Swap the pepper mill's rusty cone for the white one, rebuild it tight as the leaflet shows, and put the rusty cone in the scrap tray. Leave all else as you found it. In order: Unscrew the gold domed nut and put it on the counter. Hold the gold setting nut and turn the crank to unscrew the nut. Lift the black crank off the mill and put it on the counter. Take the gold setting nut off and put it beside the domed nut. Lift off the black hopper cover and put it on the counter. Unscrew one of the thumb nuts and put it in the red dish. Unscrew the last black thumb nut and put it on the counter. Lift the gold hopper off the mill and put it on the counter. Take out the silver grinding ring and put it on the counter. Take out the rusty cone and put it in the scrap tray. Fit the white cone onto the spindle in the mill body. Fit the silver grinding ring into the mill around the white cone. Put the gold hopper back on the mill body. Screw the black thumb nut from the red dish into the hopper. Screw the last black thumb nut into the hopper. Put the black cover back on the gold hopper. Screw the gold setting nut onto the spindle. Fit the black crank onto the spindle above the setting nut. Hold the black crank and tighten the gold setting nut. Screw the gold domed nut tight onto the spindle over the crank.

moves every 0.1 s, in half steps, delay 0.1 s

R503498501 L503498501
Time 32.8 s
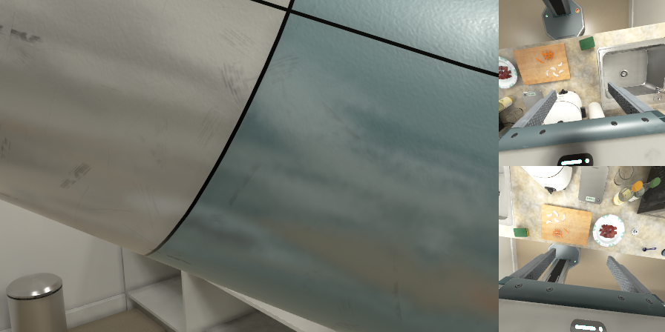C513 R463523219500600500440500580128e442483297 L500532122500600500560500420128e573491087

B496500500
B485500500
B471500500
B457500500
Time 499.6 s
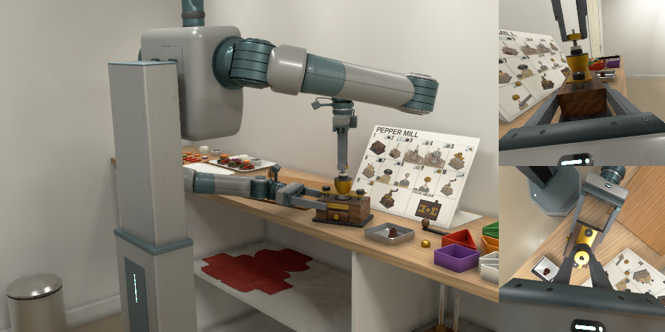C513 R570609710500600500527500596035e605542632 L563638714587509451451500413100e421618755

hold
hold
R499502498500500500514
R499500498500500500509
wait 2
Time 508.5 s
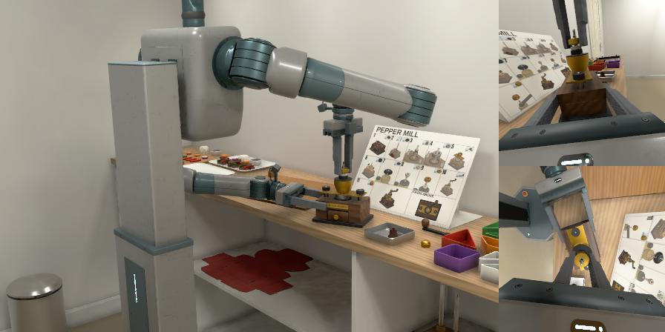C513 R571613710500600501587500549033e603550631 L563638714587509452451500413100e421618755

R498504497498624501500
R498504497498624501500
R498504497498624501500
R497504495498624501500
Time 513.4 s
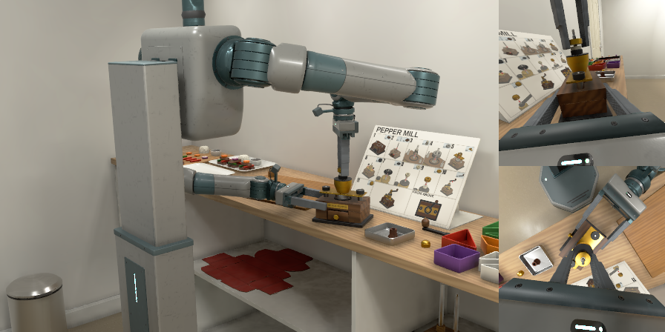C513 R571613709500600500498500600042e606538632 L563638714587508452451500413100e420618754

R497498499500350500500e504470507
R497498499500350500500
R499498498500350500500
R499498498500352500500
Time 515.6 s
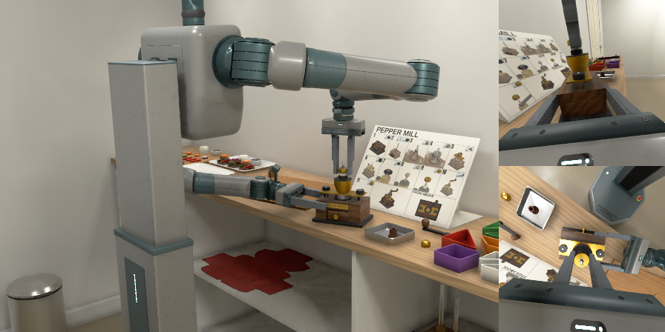C513 R571613709499600500418499557034e606534633 L563638714587509451451500413100e421618754

R501504497499652498500
R501504497499652498500e496524498
R500504496499652498500e496524498
R501502497500650500500e496524498
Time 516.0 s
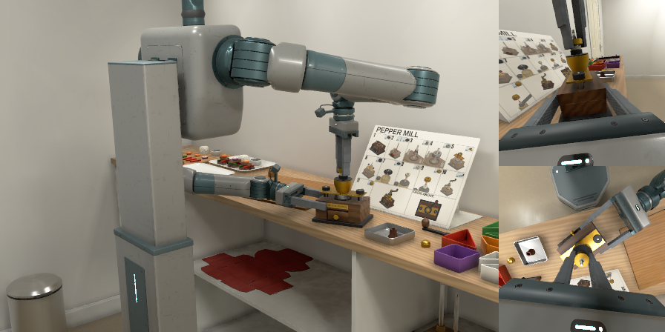C513 R571613709500600501485499599033e606538632 L563638714587509452451500413100e421617754

R499502498498650501500e495526498
R499502498498650501500e495528498
R499504498498652501500e494528501
R499504498499652498500
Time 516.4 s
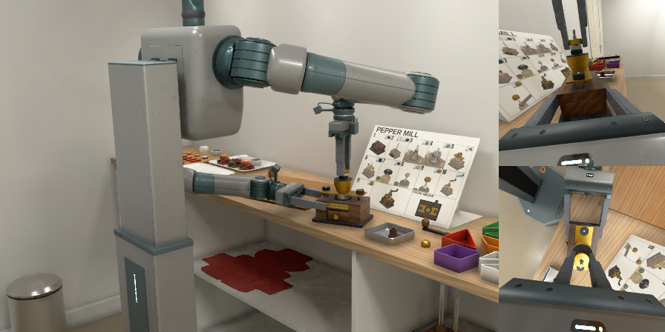C513 R571613709499600500561500579033e605541631 L563638714587509451451500413100e421618755

R499504498499650498500
R499504498499650498500
R501502497500650500500
R501504497500652500500
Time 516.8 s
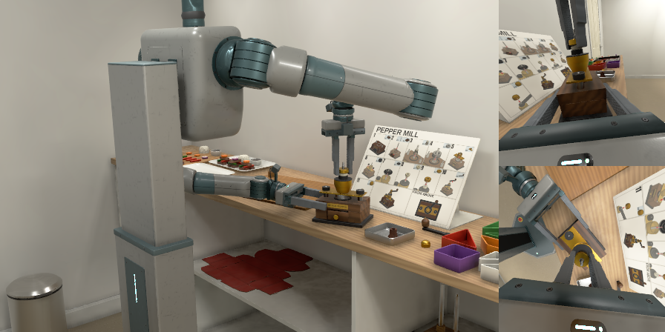C513 R571613709500600500598500520033e604546631 L563638714587509451451500413100e421618755

R500504496500652500500
R500504496497652499500e490530499
R500504496497650499500
R500504496497650499500
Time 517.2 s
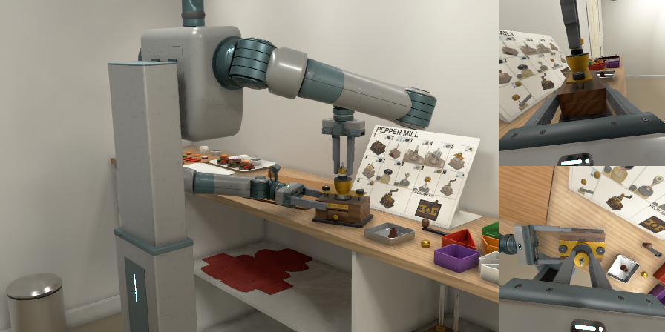C513 R571613709499600501576501434033e603551630 L563638714587509451451500413100e421618755

R500504496497650499500
R500504496497650499500
R500504496497650499500e486536503
R500504496497652499500e486534503
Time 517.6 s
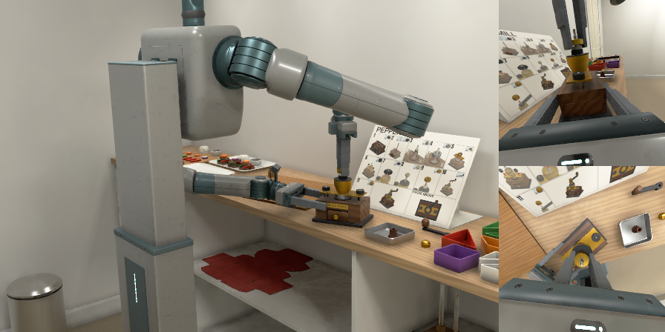C513 R571613709500600501505501400033e601556630 L563638714587509451451500413100e421618755

R500504496497644499500
R498504497497606499500
R498504497497562499500
hold
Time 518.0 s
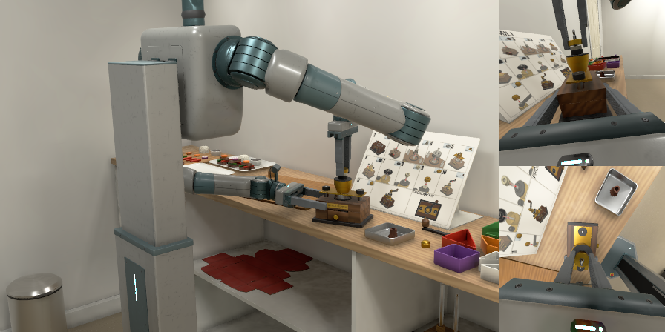C513 R571613709500600501439501420033e599561630 L563638714587509451451500413100e421618755

hold
hold
hold
R498500497
R498500497500500500514
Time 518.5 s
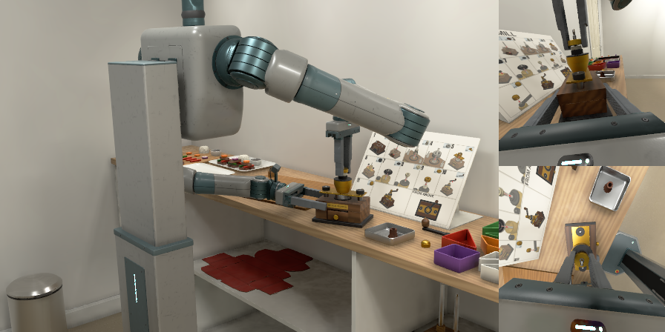C513 R571613709500600500434500425033e598562630 L563638714587509451451500413100e421618755

R499498498500500500509
R499498498
hold
R499498498500492500500
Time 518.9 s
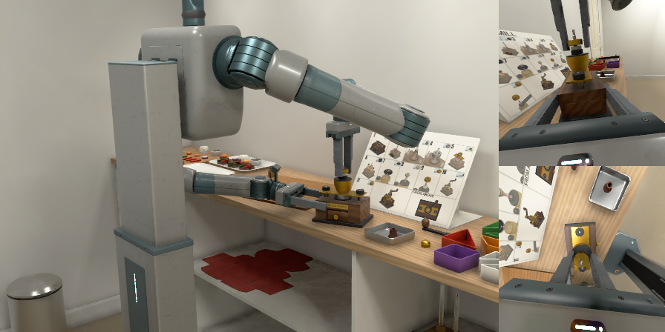C513 R571614709500600500434500425042e598562630 L563638714587509451451500413100e421618755

R499498498500454500500
R499498498500412500500
R499498498500376500500
R499498498499360498500
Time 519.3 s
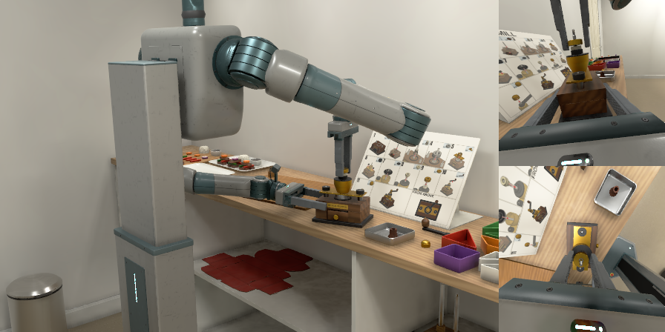C513 R571613709500600500449500414042e599561630 L563638714587509451451500413100e421618755

R500498500499354498500e516460505
R498496501500352500500
R500496500500352500500
R499498498500350500500
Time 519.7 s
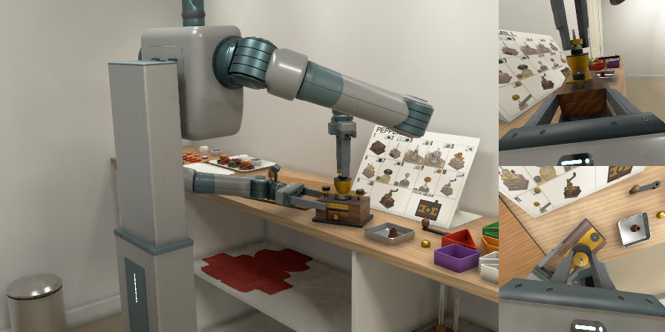C513 R571613709500600500523500403042e601555630 L563638714587509451451500413100e421618755

R499498498500350500500
R499498498500350500500
R497498499500350500500e509466504
R497498499500352500500e510466506
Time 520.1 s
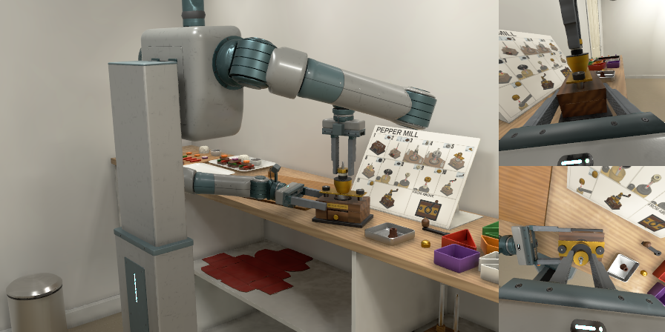C513 R571613709500600500581500441042e603551630 L563638714587509451451500413100e421618755

R497498499500352500500e508466507
R499498498500352500500
R499498498500350500500
R499498498500350500500
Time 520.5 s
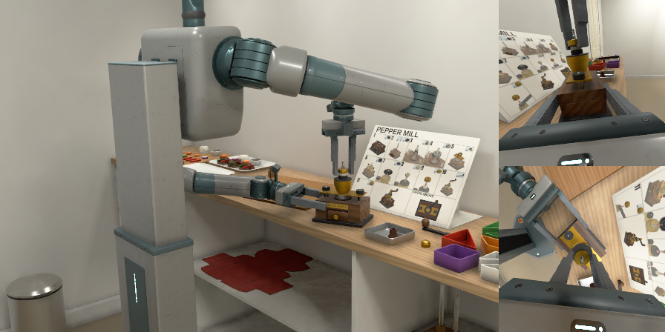C513 R571613709500600500596500527042e604545631 L563638714587509451451500413100e421618755

R497498499502350499500
R497498499502350499500
R499498498502350499500e504472507
R499500498500350500500e506470506
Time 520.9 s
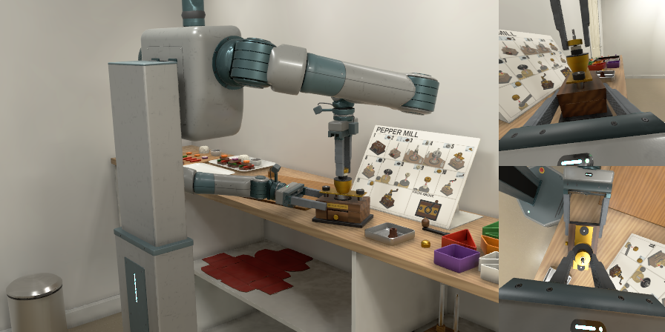C513 R571613709500600500546500589042e605542631 L563638714587509451451500413100e421618755

R497498499500352500500
R497498499500352500500
R497498499500350500500
R499498498500350500500
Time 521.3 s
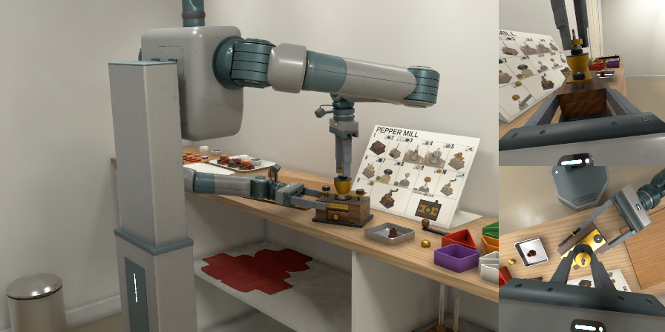C513 R571613709500600500468500595042e606537632 L563638714587509451451500413100e421618755

R499498498500350500500
R500496500500350500500
R500496500500350500500e503474505
R499498498500358500500e503474505
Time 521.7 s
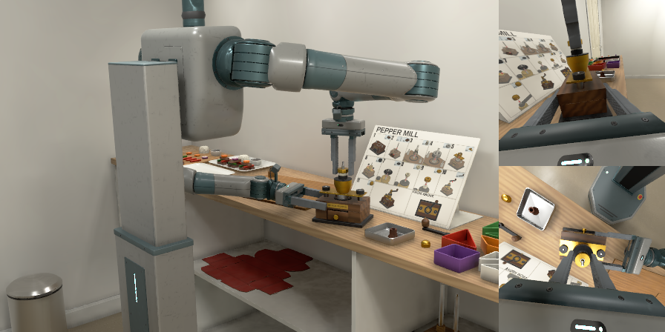C513 R571613709500600500409500542042e606534633 L563638714587509451451500413100e421618755

R499498498500396500500
R499498498500440500500
hold
R497498499501492502476
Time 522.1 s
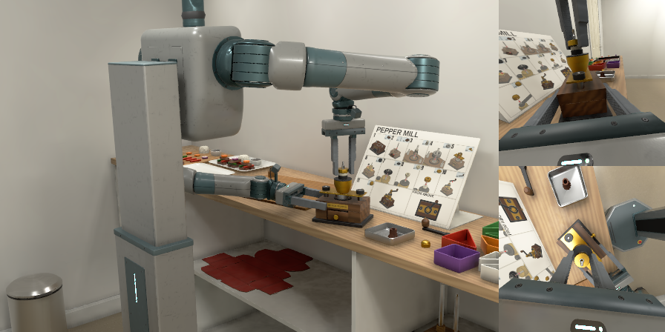C513 R571613709500600500402500480042e607531634 L563638714587509451450500413099e421618756

hold
hold
hold
hold
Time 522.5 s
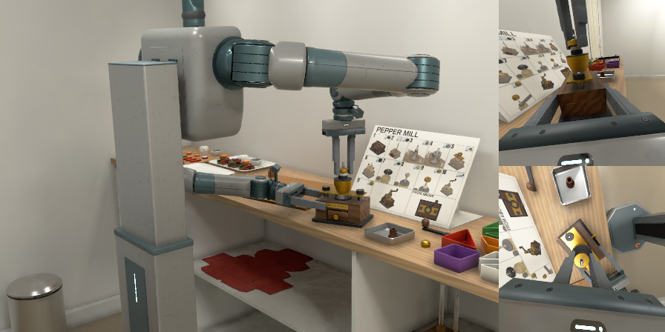C513 R571613709500600500403500477034e607531633 L563638714587509451451500413100e421618755

R497502499
R497504499500508500500
R497504499500546500500
R499504498500588500500
R499504498500624500500
R499504498500640500500
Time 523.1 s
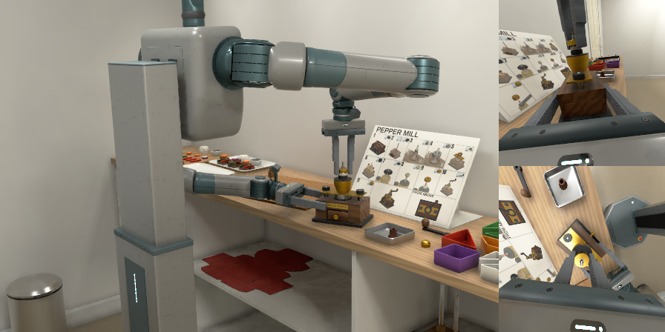C513 R571613709500600500400500495033e607532633 L563638714587509451451500413100e421618755

R499504498499648498500
R499504498499650498500e497524499
R501504497499650498500e496522500
R501504497499650498500e496524498
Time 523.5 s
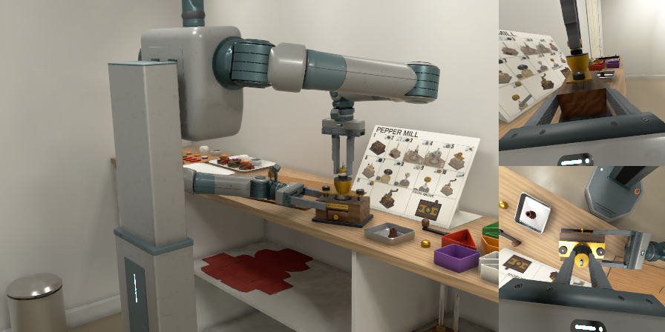C513 R570613709499600500418499558033e606535633 L563638714587509451451500413100e421618755

R501504497500652500500e495526496
R501506497498652501500
R501506497498652501500
R500506496497650499500
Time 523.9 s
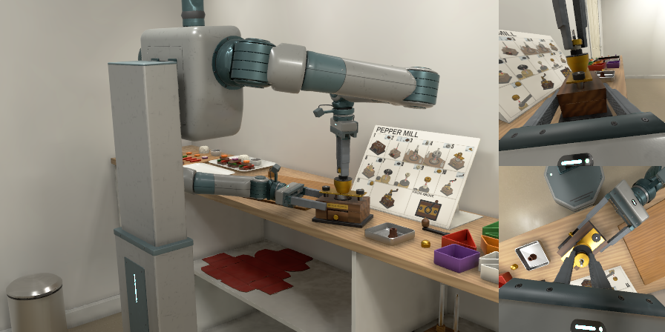C513 R570613709500600501495499600033e606539632 L563638714587509451451500413100e421618755

R500506496497650499500
R500506496497650499500
R500506496498652501500e494528497
R500506496498652501500
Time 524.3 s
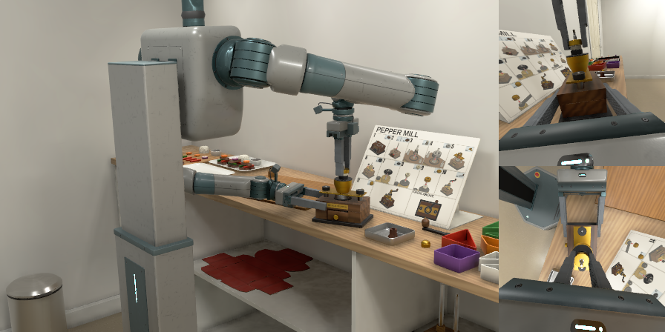C513 R570613709500600501569500572033e605543631 L563638714587509451451500413100e421618755

R500506496497652499500
R500506496497650499500
R500506496497650499500
R500506496499650498500
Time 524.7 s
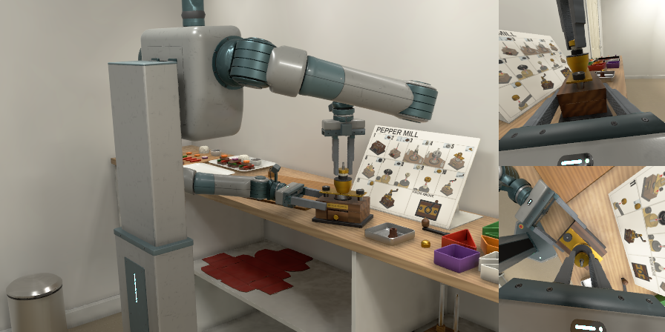C513 R571613710499600501600501500033e604548631 L563638714587508451451500413100e421618755

R500506496499652498500
R500506496497652499500e488532500
R500506496498652501500e488532500
R500506496498650501500
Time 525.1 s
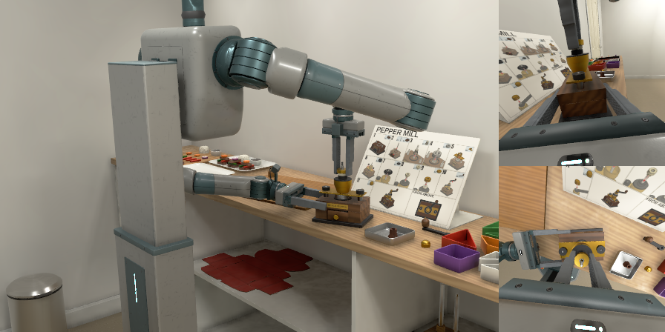C513 R571613710500600501576501435033e602553630 L563638714587509451451500413100e421618755

R500506496497650499500
R500506496497650499500
R500506496497652499500
R500506496498644501500e485538502
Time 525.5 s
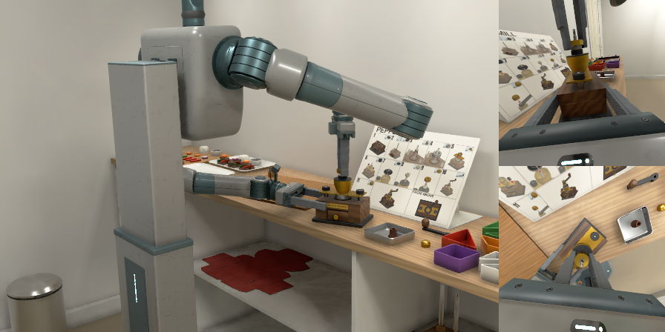C513 R571613710500600501495501400033e600558630 L563638714587509451451500413100e421618755

R500506496498606501500
R498506497497562499500
hold
hold
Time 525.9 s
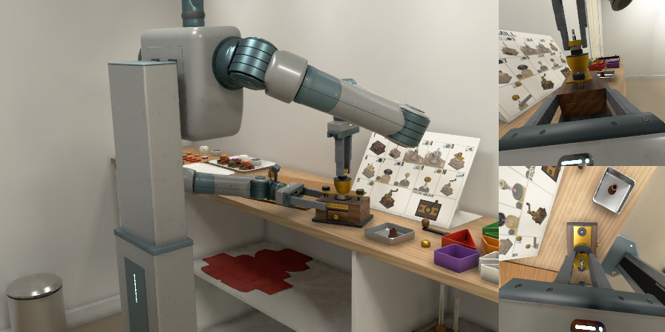C513 R571614709500600501437500422033e598563630 L563638714587509451451500413100e421618755

hold
hold
R500504496
R498502497500500500514
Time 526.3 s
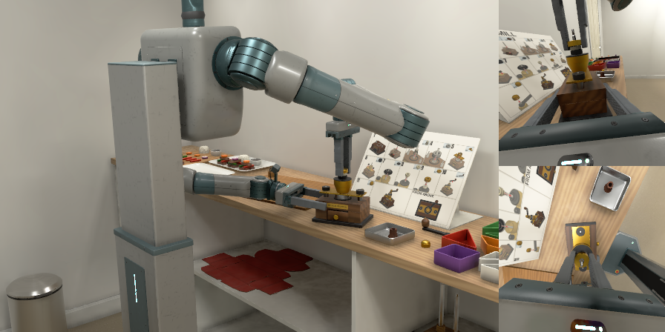C513 R571614709500600500434500425033e598563631 L563638714587509451451500413100e421618755

R498502497500500500509
hold
hold
R500496500500492500500
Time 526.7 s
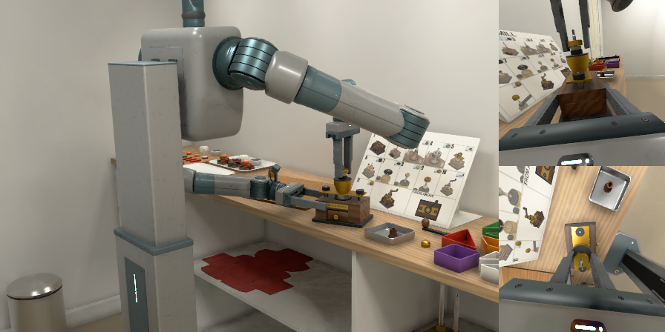C513 R571614709500600500434500425042e598563630 L563638714587509451451500413100e420618755

R499496498500456500500
R499498498500412500500
R499498498500376500500
R497500499500360500500
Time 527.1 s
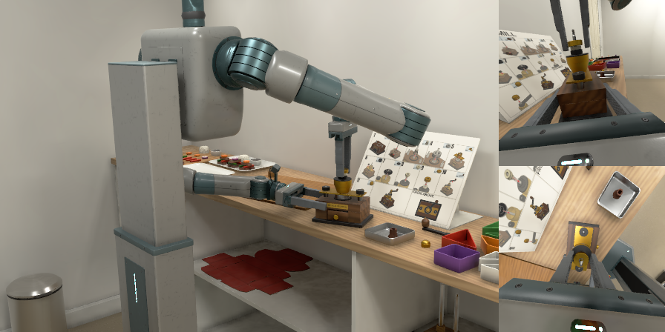C513 R571614709500600500449500414042e599562630 L563638714587509451451500413100e421618755

R497498499500354500500e515460503
R497498499500352500500e514458504
R499496498499350498500
R499498498500350500500
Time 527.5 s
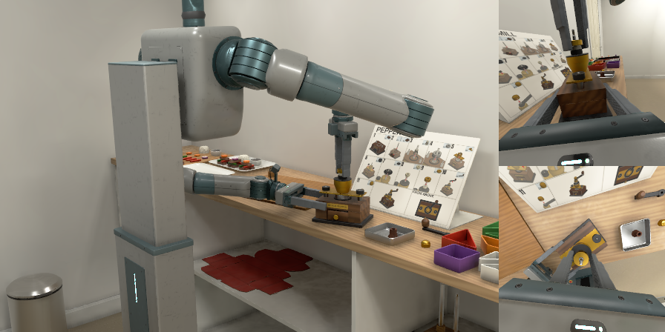C513 R571614709500600500533500405042e601556630 L563638714587509451451500413100e420618755

R499498498500350500500
R499498498500352500500
R499498498500352500500
R499498498500352500500
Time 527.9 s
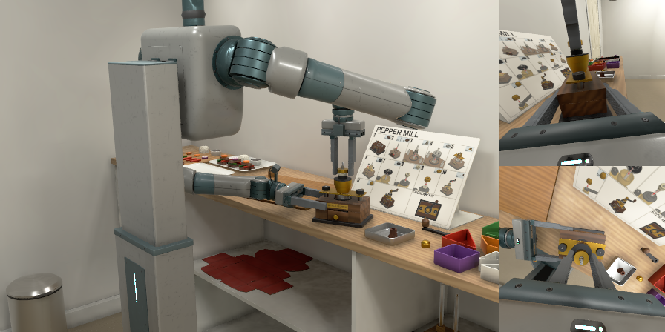C513 R571614709500600500586500450042e603551631 L563638714587508451451500413100e420618754

R499498498500350500500e509466504
R499496498500350500500e509464504
R499496498500350500500
R499498498500350500500
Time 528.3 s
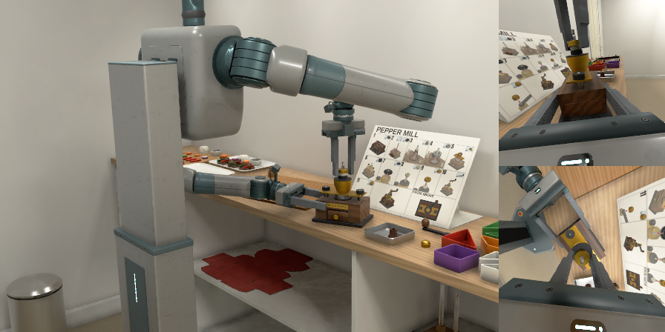C513 R571614709500600500593500537042e604546631 L563638714587508451451500413100e420618755

R500498500502350499500
R498498501500350500500
R497498499500352500500
R497498499500352500500
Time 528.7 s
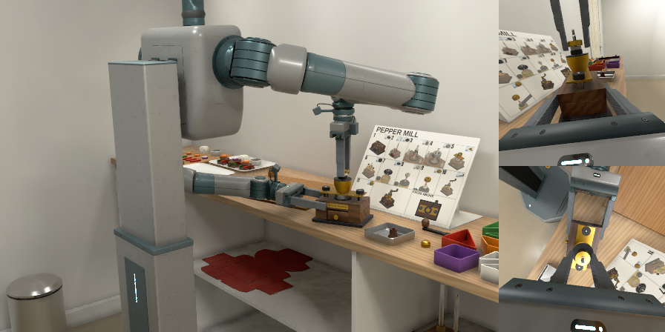C513 R571614709500600500537500593042e605542631 L563638714587508451451500413100e420618754

R497498499500352500500e506472506
R499498498500350500500e506472506
R500498500502350499500e505472504
R497498499500350500500e505476504
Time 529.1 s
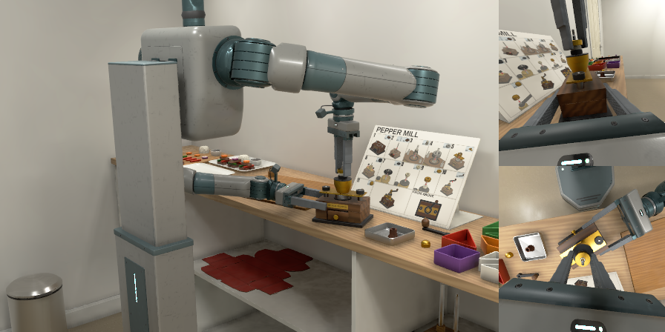C513 R571614709500600500458500591042e606538633 L563638714587509451451500413100e420618755

R497498499500350500500e503476505
R497498499500350500500e503478505
R499498498500350500500e502476503
R499498498500358500500
